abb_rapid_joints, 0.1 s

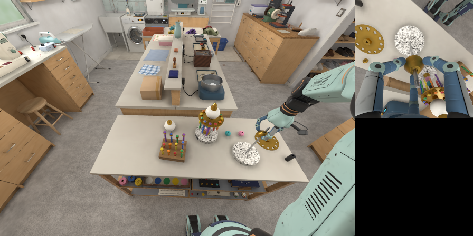R joints 31 19 101 11 58 -127, 399 -219 235, -1 11 -99, 0 99 11, 43, tips 0 -28 147, 26 15 146, -26 15 146. Torso joints 274. Base. Camera 51 209 742, 66 0 -75, 0 -100 0
MoveAbsJ [31.3,18.6,101.3,10.8,57.8,-127.4], vmax, fine, tool0;
g_MoveTo 43.1;
Set_thumb [0.0,-28.5,147.1];
Set_index [26.5,14.9,146.1];
Set_middle [-26.1,14.5,146.1];
Set_torso [274.4];
Set_base [0.0,0.0,0.0];

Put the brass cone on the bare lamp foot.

MoveAbsJ [35.0,22.7,98.7,19.0,62.7,-135.6], vmax, fine, tool0;
g_MoveTo 26.3;
Set_thumb [0.0,-18.5,144.1];
Set_index [17.5,9.9,143.1];
Set_middle [-17.1,9.5,143.1];
Set_base [0.0,0.1,0.0];
